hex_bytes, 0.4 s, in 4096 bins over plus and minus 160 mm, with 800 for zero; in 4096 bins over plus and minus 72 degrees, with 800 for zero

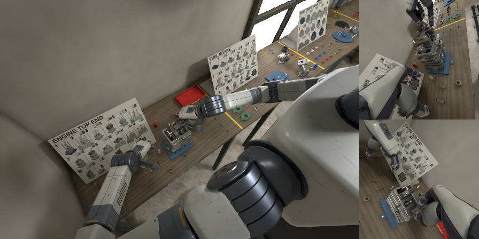R 29 722 427, 1 100 0, -90 1 43, 1, tips 15 35 124, 16 57 126, 7 45 63, -10 42 56, -22 41 51. L -152 781 296, 0 100 0, -22 0 -98, 81, tips 15 2 124, 24 -95 125, 6 -95 125, -10 -40 66, -22 -39 59. Base. Camera 950, 0 84 54, 100 0 0

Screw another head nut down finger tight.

8037F77FF7F97FE814FE97F579B82A7E888884A8008008008068137F8800800800800800800800800800268800800800800800800800800800800800800800800800800800800
